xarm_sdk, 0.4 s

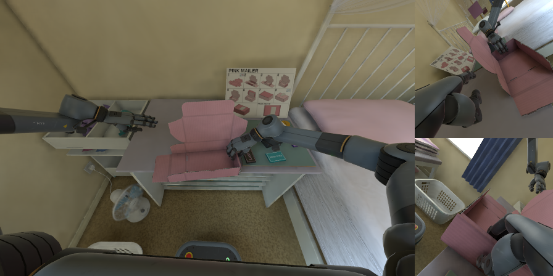R 518 -114 799, -3 13 -99, -20 97 14, 3, tips 16 40 122, 25 60 124, 6 60 123, -14 59 120. L 549 355 903, 6 -16 -98, -36 92 -17, 49, tips 28 -82 93, 33 -143 96, 6 -153 102, -22 -144 97. Base. Head 3 48. Camera 129 4 1363, 67 4 -74, 5 -100 0
right.set_servo_cartesian([517.9, -114.0, 798.8, 172.2, -0.2, -168.3])
right.set_gripper_position(31)
right.move_thumb(16.1, 39.6, 122.1)
right.move_index(24.6, 59.5, 124.1)
right.move_middle(5.6, 59.7, 123.2)
right.move_ring(-13.7, 59.3, 119.9)
left.set_servo_cartesian([548.8, 355.3, 902.5, -170.0, 0.1, -158.4])
left.set_gripper_position(437)
left.move_thumb(27.6, -81.9, 92.9)
left.move_index(33.3, -142.8, 96.3)
left.move_middle(5.6, -152.6, 101.5)
left.move_ring(-21.9, -144.2, 97.2)
base.move(0.0, 0.0, 0.0)
head.move(3.0, 48.1)

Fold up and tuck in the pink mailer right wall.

right.set_servo_cartesian([524.4, -75.3, 798.6, 172.2, -0.1, -164.1])
right.set_gripper_position(2)
right.move_thumb(20.5, 66.7, 109.0)
right.move_index(22.7, 40.0, 115.3)
right.move_middle(5.6, 51.7, 119.7)
right.move_ring(-14.7, 55.2, 118.3)
left.set_servo_cartesian([521.8, 394.3, 901.7, -169.9, 0.2, -154.3])
left.move_thumb(27.6, -81.6, 92.5)
left.move_index(33.6, -143.3, 95.8)
left.move_middle(5.6, -152.1, 102.1)
left.move_ring(-21.7, -143.6, 97.7)
base.move(0.0, 0.0, -3.7)
head.move(3.2, 48.0)
